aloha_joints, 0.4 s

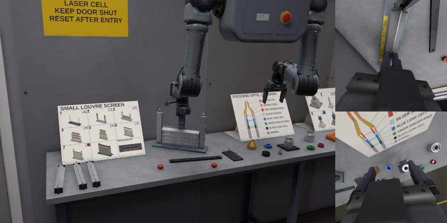R joints -18 -6 19 120 -22 -84 6, 365 -322 267, 28 -6 -96, -6 -100 4, 94. L joints -6 6 -4 87 -33 -80 -81, 372 217 127, 0 0 -100, -89 46 0, 11. Torso joints 741. Base. Camera -1164 619 643, 95 -20 -26, -20 -98 2
[-0.100, 0.103, -0.070, 1.520, -0.573, -1.388, -1.408, 0.12, -0.316, -0.112, 0.326, 2.088, -0.383, -1.465, 0.102, 1.00, 0.741, 0.000, 0.000, 0.000]

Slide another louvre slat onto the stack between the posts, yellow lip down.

[-0.105, 0.103, -0.066, 1.529, -0.577, -1.391, -1.409, 0.23, -0.316, -0.112, 0.326, 2.089, -0.384, -1.465, 0.102, 1.00, 0.741, 0.000, 0.000, 0.000]
